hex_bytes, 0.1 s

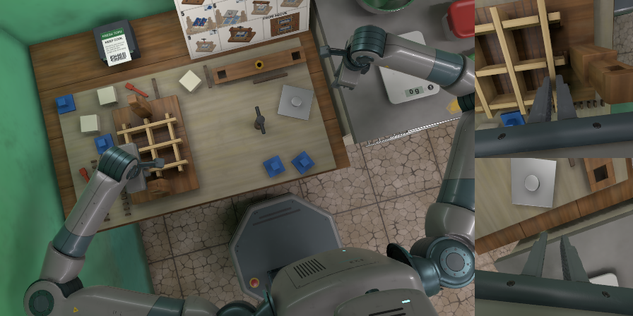R 306 1057 344, 1 100 0, 26 0 97, 24. L -281 1103 67, -1 100 0, 25 0 -97, 9. Base. Camera 1199, 0 100 10, 100 0 0

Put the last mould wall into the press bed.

800800800800800800CF6800801822800800800FFE800800800
